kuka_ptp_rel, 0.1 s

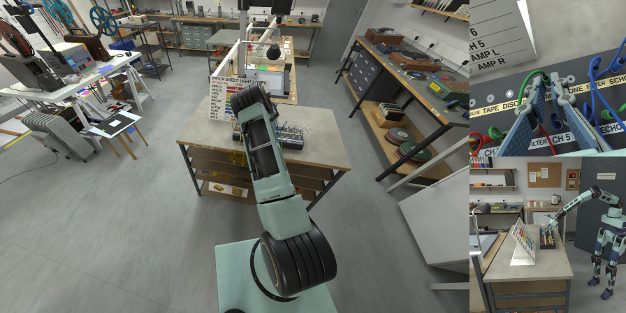R joints -6 65 -35 77 -94 -17 122, 774 -213 948, 60 -23 -76, -36 -93 0, 10. Torso joints 461. Base. Camera -4 123 1594, 64 -10 -76, -16 -99 0

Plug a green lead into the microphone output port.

PTP_REL {A1 0.06, A2 0.16, A3 0.21, A4 -0.05, A5 0.31, A6 0.20, A7 -0.32}
GRIP(0.0)
